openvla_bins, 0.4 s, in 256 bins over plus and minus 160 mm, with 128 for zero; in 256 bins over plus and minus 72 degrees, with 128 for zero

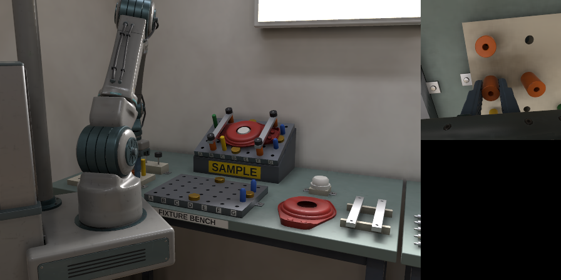R -261 116 1408, 0 98 22, -90 -9 42, 23. Base. Camera 455, 0 -98 -22

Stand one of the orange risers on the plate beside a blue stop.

136 111 120 128 128 127 1 128 128 128
